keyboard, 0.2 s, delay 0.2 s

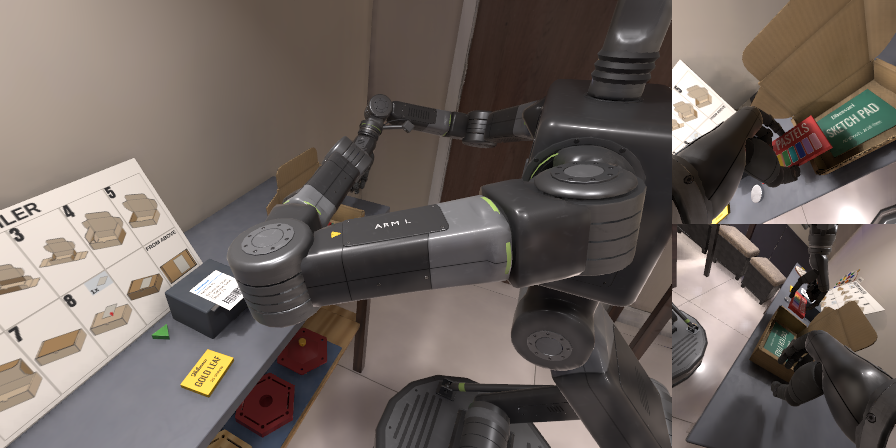R 70 465 905, -7 99 -12, -49 -14 -86, 29, tips 15 25 124, 21 69 125, 4 69 125, -13 70 122, -27 72 109. L -60 458 669, 0 100 0, 88 0 -48, 35, tips 15 -12 124, 15 -79 125, 6 -45 62, -10 -42 56, -22 -42 51. Base. Camera 1364, 1 55 84, 100 -1 0

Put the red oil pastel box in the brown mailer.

R> x1 L> d11 f5 w30 x15
